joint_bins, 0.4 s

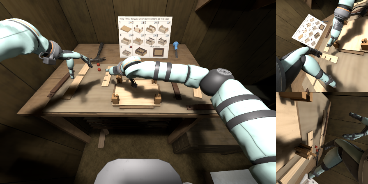R joints 89 27 -71 89 53 -52 2, 588 122 116, 79 2 -62, -3 100 -1, 81, tips 13 -10 103, 20 85 106, 5 89 105. L joints 78 88 -55 112 113 -70 36, 511 269 181, 0 0 -100, -87 50 0, 81, tips 13 11 103, 20 -89 104, 6 -89 105. Torso joints 225. Base. Head 1 42. Camera 153 3 464, 64 1 -77, 1 -100 0

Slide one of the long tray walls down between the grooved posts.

124 130 142 128 129 101 172 213 128 133 128 128 127 128 128 123 128 128 128 128 128 128 128 128 255 128 128 128 128 128 128 128 128 128 128 128 128 128 128 128
